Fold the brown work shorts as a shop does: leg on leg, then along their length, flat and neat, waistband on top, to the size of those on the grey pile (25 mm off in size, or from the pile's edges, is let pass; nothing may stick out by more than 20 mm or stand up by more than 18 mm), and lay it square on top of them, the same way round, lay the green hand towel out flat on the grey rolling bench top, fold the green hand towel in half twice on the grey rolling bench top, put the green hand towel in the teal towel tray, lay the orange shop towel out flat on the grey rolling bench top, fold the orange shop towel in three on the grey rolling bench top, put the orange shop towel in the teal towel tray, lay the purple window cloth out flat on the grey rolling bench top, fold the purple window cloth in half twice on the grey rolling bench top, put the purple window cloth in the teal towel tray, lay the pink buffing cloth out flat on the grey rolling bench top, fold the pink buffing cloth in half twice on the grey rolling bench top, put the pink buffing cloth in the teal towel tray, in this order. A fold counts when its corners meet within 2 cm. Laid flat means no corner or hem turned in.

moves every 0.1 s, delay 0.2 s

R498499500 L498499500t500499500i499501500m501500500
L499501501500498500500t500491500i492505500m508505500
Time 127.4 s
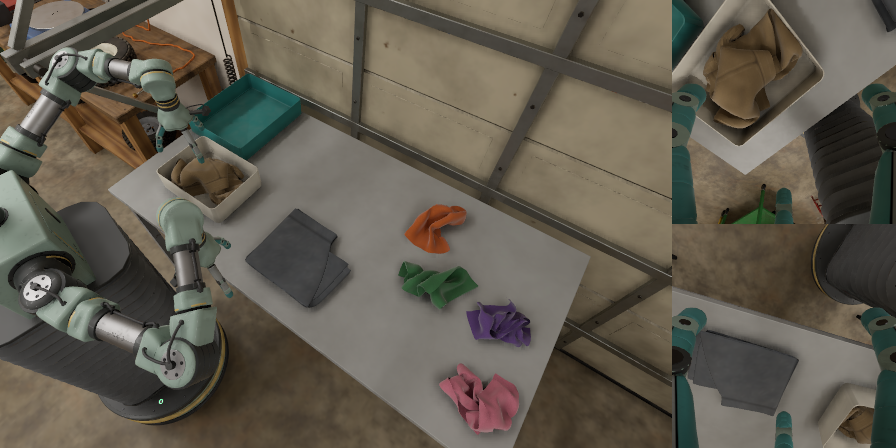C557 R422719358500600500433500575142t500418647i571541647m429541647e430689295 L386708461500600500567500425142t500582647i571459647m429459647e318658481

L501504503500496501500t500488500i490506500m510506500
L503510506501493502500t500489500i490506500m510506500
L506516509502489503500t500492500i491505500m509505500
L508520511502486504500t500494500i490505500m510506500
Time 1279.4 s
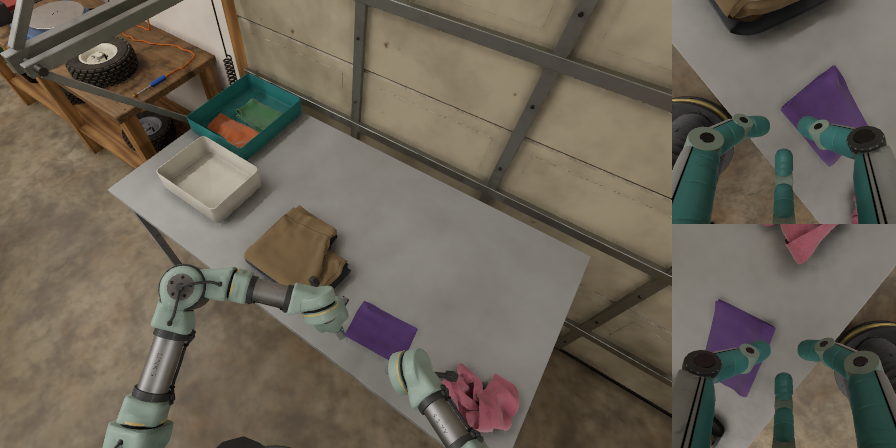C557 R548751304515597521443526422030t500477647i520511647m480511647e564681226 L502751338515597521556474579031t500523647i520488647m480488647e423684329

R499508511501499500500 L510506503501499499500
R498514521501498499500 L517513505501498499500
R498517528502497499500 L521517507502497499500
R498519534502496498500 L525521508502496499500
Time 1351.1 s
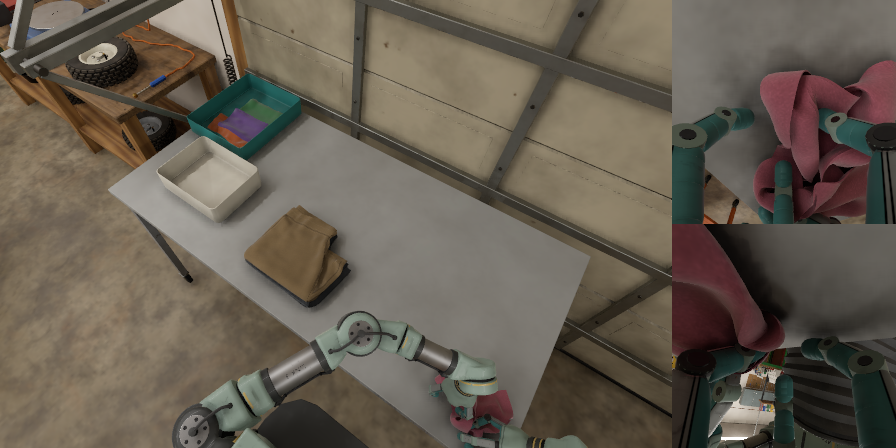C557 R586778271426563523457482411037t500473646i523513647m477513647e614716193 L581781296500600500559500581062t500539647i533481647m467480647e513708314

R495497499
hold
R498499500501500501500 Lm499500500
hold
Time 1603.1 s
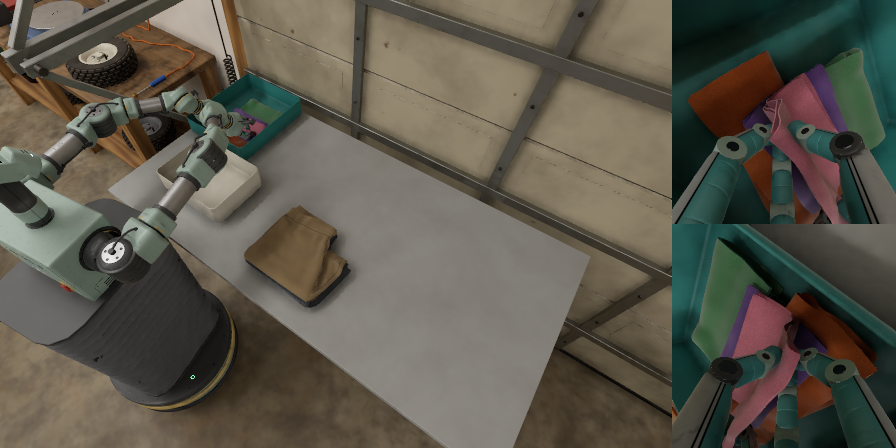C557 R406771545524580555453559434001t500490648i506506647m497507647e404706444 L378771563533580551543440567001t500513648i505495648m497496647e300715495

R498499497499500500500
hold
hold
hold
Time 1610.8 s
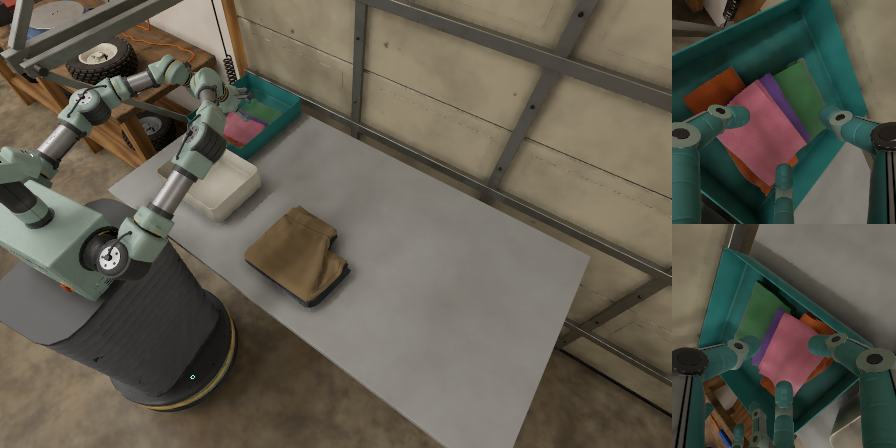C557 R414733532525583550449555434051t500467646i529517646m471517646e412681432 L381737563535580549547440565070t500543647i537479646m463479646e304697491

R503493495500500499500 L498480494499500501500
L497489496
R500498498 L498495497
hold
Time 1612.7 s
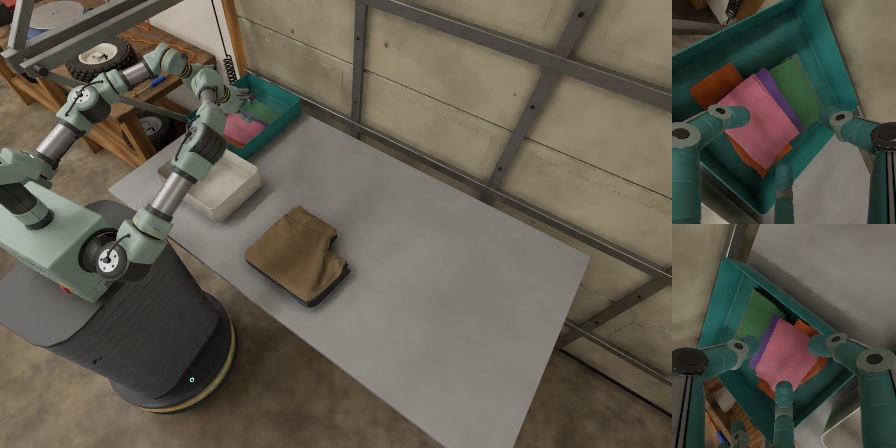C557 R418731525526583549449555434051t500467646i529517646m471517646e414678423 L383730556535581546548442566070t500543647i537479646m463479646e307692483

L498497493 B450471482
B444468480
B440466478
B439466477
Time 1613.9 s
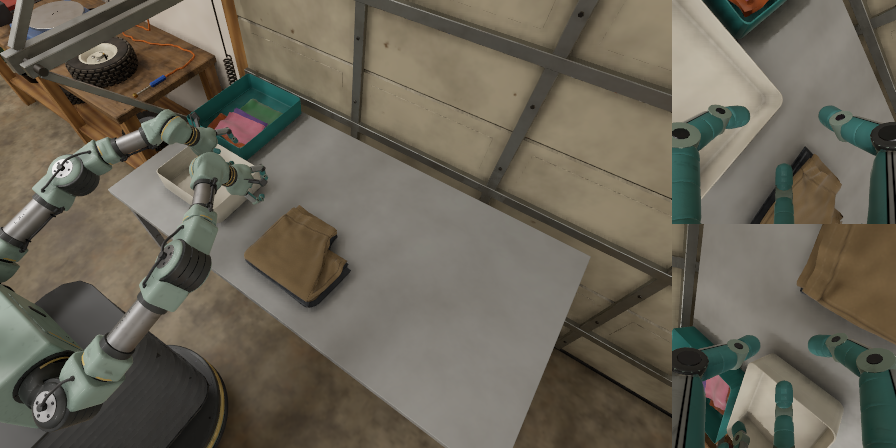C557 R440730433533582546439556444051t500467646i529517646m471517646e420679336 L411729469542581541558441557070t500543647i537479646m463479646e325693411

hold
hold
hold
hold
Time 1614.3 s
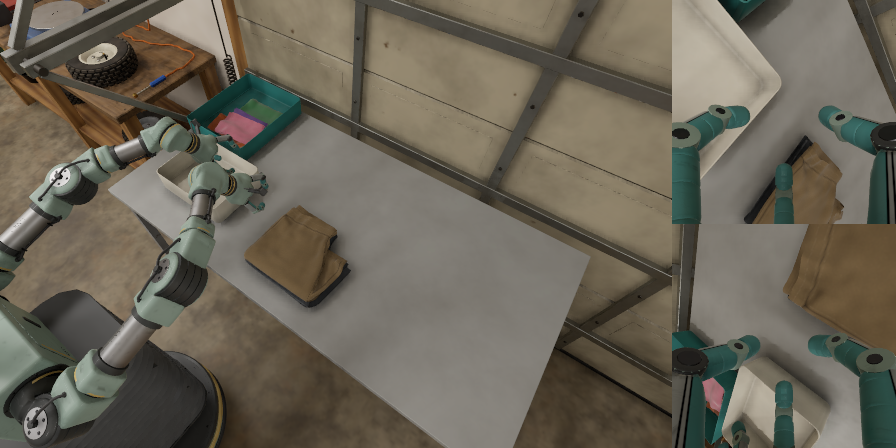C557 R441731430534583545439556444051t500467646i529517646m471517646e420679333 L412730467542581540558442557070t500543647i537479646m463479646e326693408

hold
hold
hold
hold
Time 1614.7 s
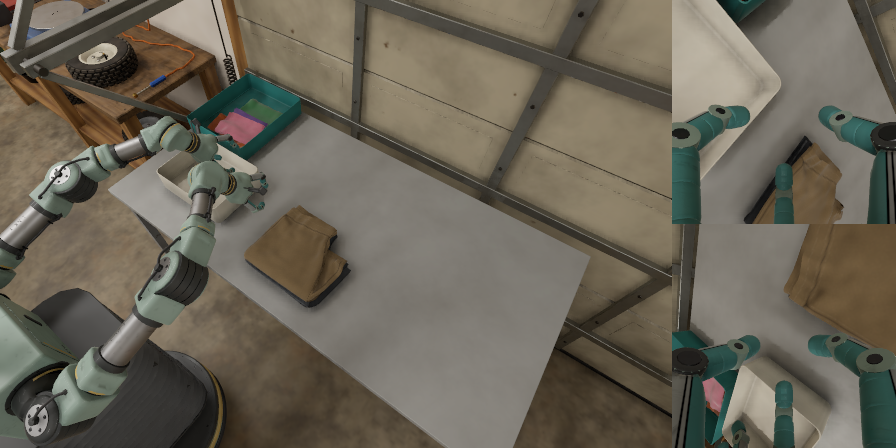C557 R441730430534583545439556444051t500467646i529517646m471517646e420678332 L412729466542581541558442556070t500543647i537479646m463479646e325692408

hold
hold
hold
R497498493t500493500i505503500m495503500 L493498494t500506500i505497500m495497500
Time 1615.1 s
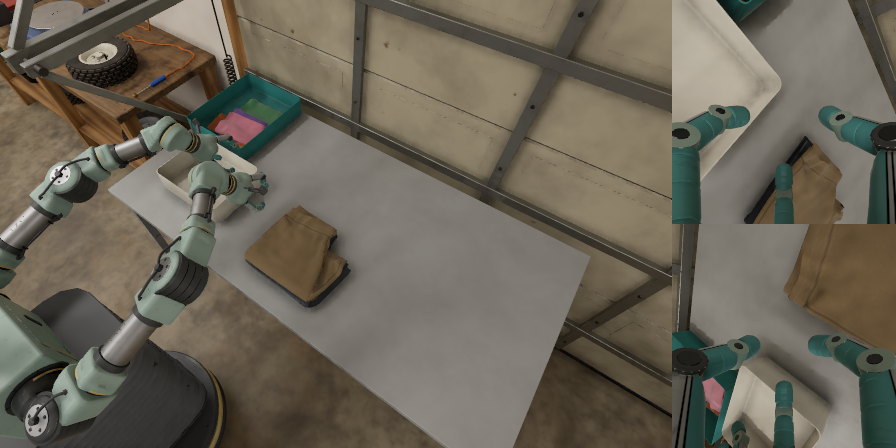C557 R441731430534583545439556444051t500467646i529517646m471517646e420679332 L412729467542581540558442557070t500543647i537479646m463479646e325692408

R494498488t500485500i513507500m487507500 L488498490t500514500i513493500m487493500
R491497481t500478500i519511500m481511500 L479498485t500521500i519489500m481489500
R488497476t500475500i523513500m477513500 L473498481t500522500i523487500m477487500
R485496470t500475500i524514500m476514500 L468499477t500523500i523486500m477486500
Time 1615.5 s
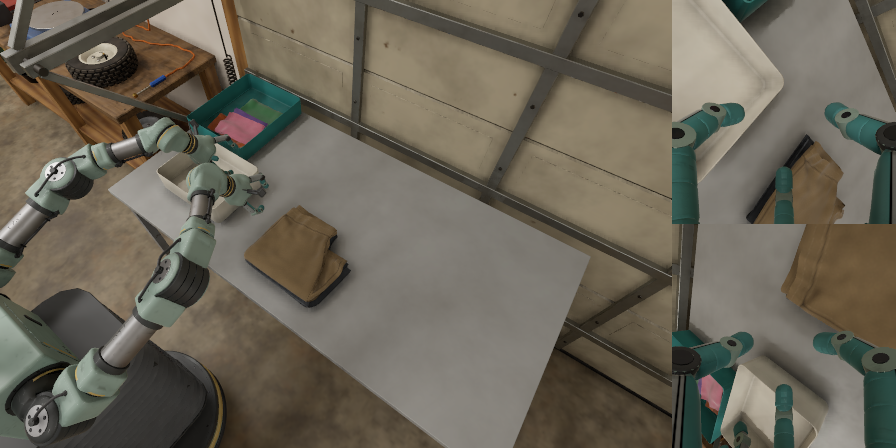C557 R439730427534583545439556444076t500453647i539522647m461523647e422677329 L408729464542581541558441556095t500556647i548473647m452473647e319690412

R483496466t500472500i524514500m476514500 L467499474t500516500
R482496465t500483500i517510499m483510499 L466499472
R483497464t500491500 L466498472t500506499
R482498464t500497499 L466498472t500502500
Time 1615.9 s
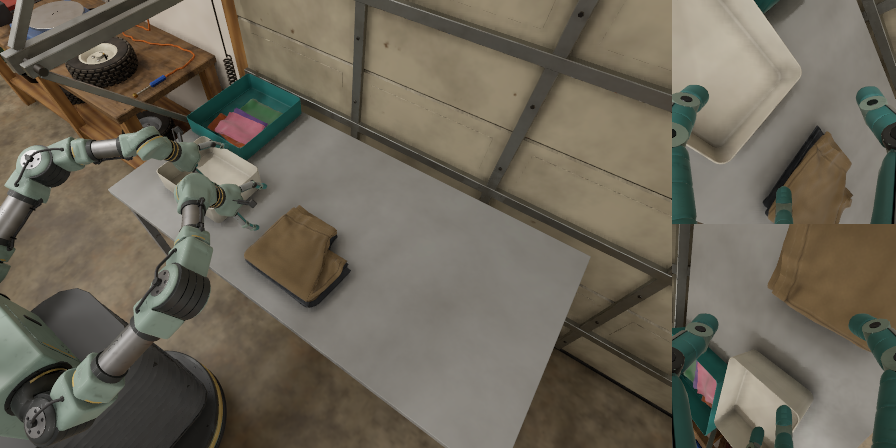C557 R434729417534582546439556444137t500423647i566538647m434538647e425672322 L399729457542581541558441556142t500579647i570459647m430459647e306687417

R482497464t500498500 L466498473t500501500
R482497465 L466498473
R483498466 L465497474
R484498468 L467497476
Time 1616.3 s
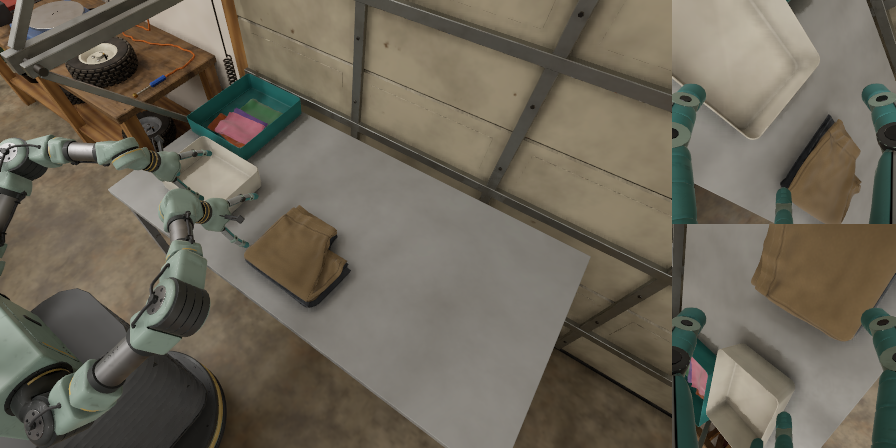C557 R428729404534582546439556444142t500417647i571541646m429541646e428668312 L386729447542581541558441556142t500582647i571459647m429459647e292684420

R486498471 L470497479
R489497477 L476498483
R492498482e500495491 L482498487
L489498492
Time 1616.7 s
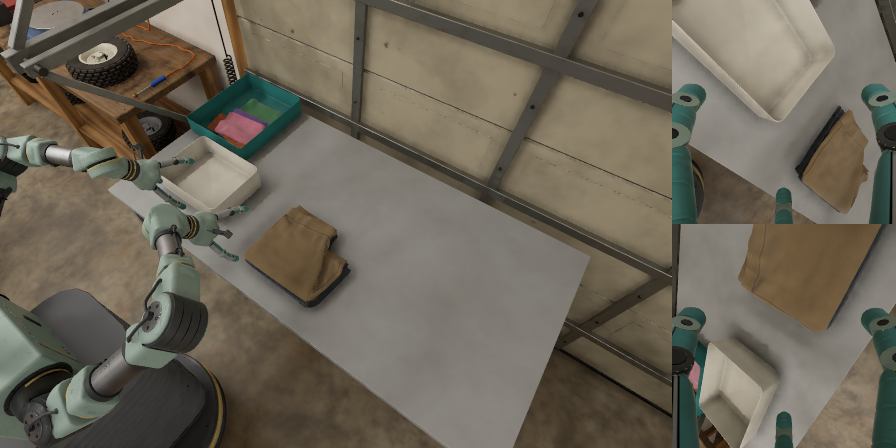C557 R423728393534582545439556444142t500417647i571541646m429541646e430665304 L375728438542581541558441556142t500582647i571459647m429459647e281681421

R498499495
L499499499
hold
hold
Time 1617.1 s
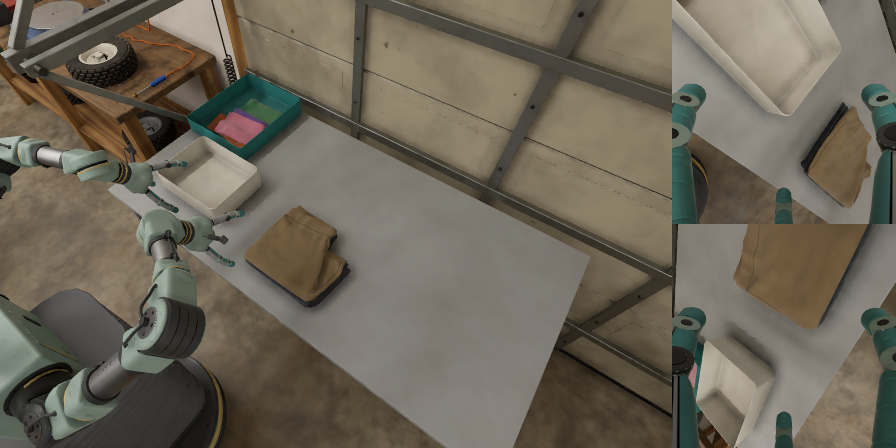C557 R422728390534583545439556444142t500417647i571541646m429541646e430663301 L371728436542581541558441557142t500582647i571459647m429459647e276681421

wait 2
L500498499
L501498500
hold
L501499499
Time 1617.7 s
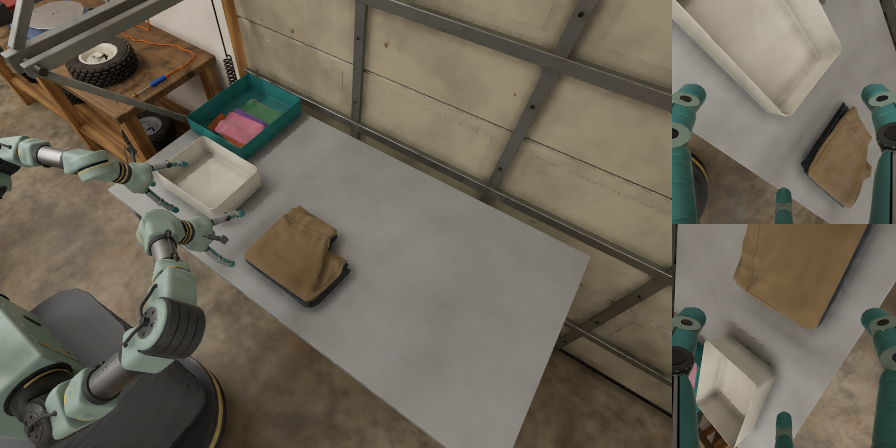C557 R422728390534583545439556444142t500417647i571541646m429541646e430663300 L372728436542581541558442557142t500582647i571459647m429459647e277681421

hold
hold
hold
hold
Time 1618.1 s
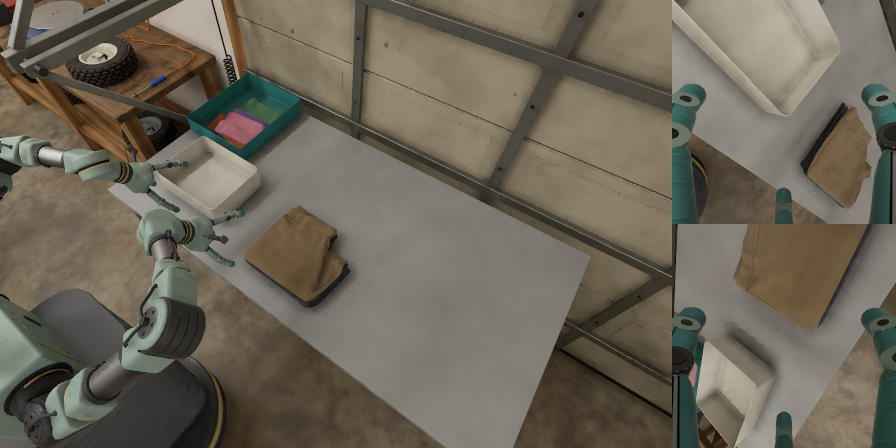C557 R422728390534583545439556444142t500417647i571541646m429541646e430663301 L372728436542581541558442557142t500582647i571459647m429459647e277681421

hold
hold
hold
L499498499
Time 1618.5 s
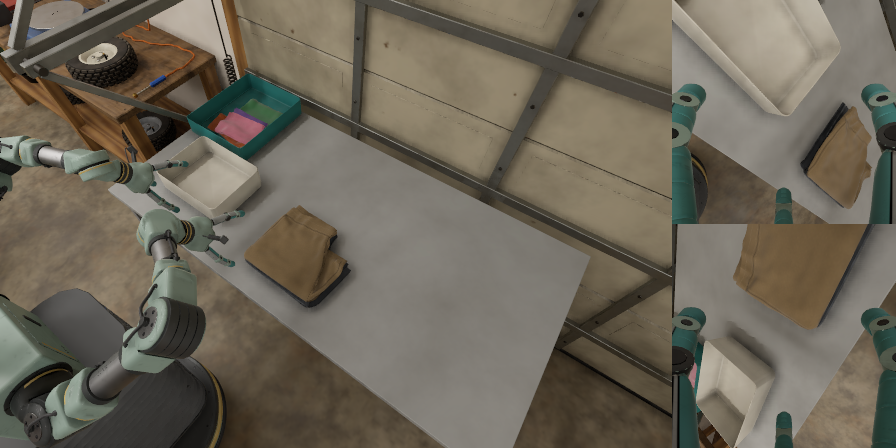C557 R422728390534583545439556444142t500417647i571541646m429541646e430663301 L372728436542581541558442557142t500582647i571459647m429459647e277681421

hold
hold
hold
hold
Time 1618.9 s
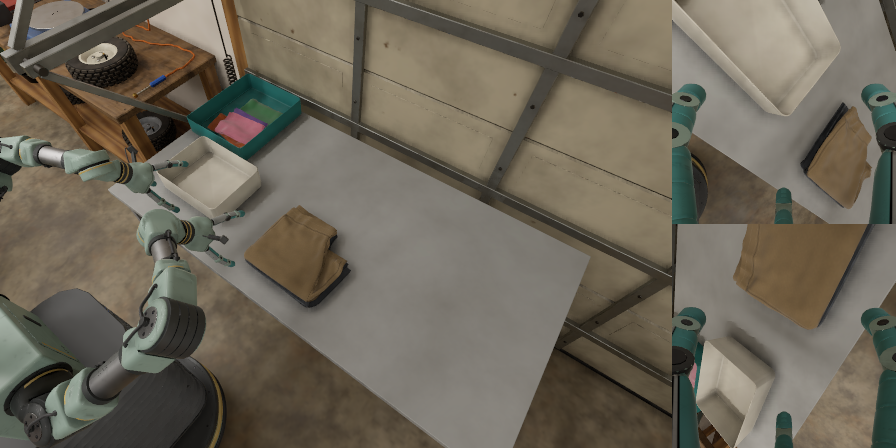C557 R422728390534583545439556444142t500417647i571541646m429541646e430663301 L372728436542581541558442557142t500582647i571459647m429459647e277681421

done
